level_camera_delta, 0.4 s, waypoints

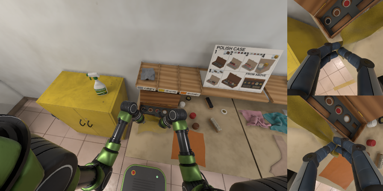R 145 785 349, 7 89 45, 79 -33 52, 0, tips 0 -6 146, 12 4 148, -12 5 147. L -26 783 383, 7 89 46, 61 33 -72, 0, tips 0 15 144, 12 3 145, -12 1 145. Base. Camera 1811, 0 80 59, 100 0 0

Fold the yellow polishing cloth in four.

R499490496505500499501t500511496i500491496m500491497 L499493494503500499500t500493498i500505498m500505498 B500500500
